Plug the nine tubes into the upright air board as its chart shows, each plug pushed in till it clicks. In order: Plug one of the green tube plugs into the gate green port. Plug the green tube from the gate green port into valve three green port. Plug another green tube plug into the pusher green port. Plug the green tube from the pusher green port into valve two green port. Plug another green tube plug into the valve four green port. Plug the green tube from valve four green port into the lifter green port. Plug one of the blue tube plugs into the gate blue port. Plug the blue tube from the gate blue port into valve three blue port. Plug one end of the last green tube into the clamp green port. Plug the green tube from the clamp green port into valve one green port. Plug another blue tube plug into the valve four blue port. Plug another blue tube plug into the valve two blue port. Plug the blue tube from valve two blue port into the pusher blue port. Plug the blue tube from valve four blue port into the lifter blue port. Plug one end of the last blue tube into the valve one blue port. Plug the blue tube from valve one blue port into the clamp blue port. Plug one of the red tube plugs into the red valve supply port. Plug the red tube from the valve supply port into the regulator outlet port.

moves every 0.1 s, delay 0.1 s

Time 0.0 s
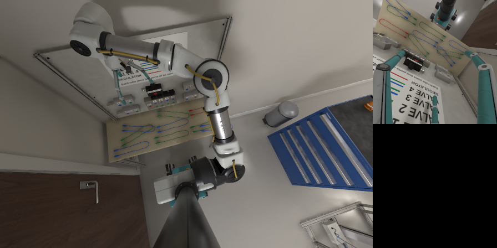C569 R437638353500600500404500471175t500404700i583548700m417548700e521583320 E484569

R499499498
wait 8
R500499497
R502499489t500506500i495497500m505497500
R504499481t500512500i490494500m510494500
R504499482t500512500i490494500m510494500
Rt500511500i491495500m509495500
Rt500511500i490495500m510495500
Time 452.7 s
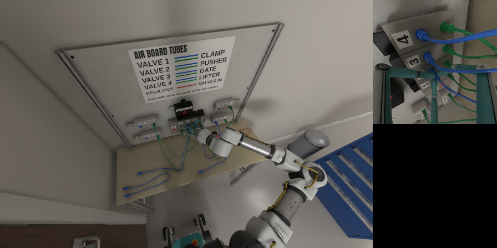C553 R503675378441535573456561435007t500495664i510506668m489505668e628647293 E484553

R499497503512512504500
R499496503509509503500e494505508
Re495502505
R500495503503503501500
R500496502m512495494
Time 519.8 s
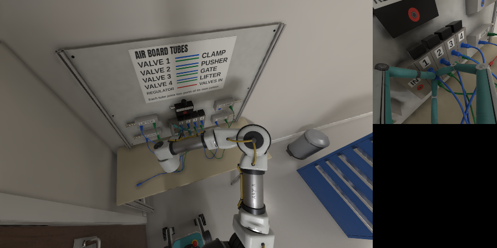C553 R497675374518536592555573461007t500495663i511503667m488505667e559600309 E484553

hold
hold
hold
hold
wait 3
R500499498i488497494m511495494
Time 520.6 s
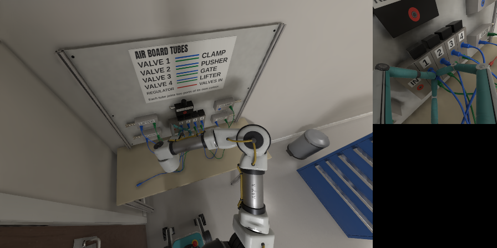C553 R497675375518535592555573461007t500495663i511503667m488505667e559600309 E484553

R501499495498500500500
R502499492495500499500
R503499490492500499500i488498494m512496494
R503499490489500498500
R503500491487500498500
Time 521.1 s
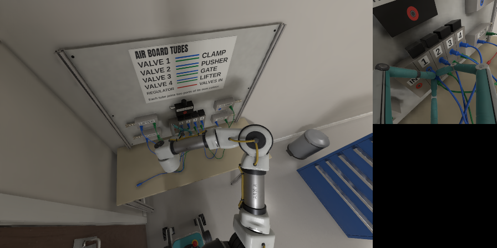C553 R498675373518539590556571458007t500495663i511503667m488504667e561600308 E484553

R502500494489499498500e511499498
R500499496
hold
R499499498499500500500
hold
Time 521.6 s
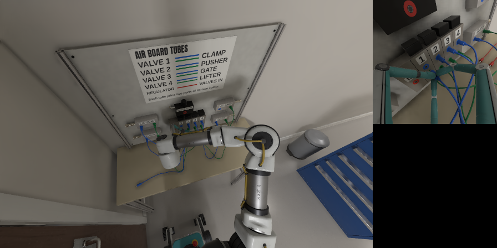C553 R499676370519550585558564449007t500495663i511503667m488504667e564599307 E484553

Rm512497494
hold
hold
hold
hold
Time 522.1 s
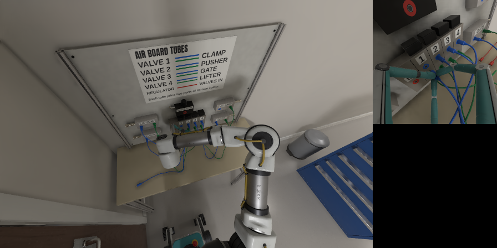C553 R499677370519550584558564449007t500495663i511503667m488505667e564599307 E484553

hold
hold
hold
Rt500501500
hold
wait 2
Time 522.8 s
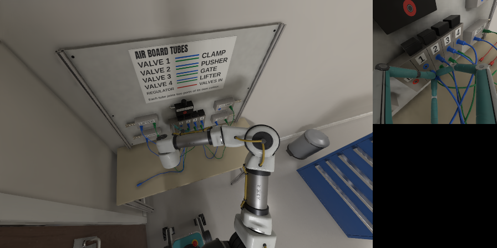C553 R499677370519550584558564449006t500495664i511504668m489505667e564599307 E484553

hold
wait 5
Ri488497493
R499498500
R498498502
R497497505500500499500
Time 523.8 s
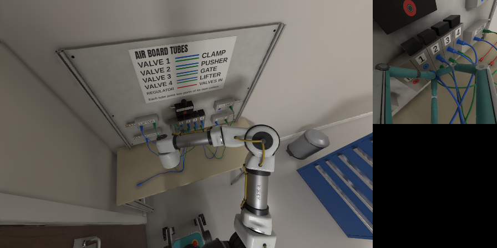C553 R499677370519550584558564449006t500495664i511504668m489504667e564599307 E484553

R497497506m511498495
R497496507
R497497506
R497498505
R497498505
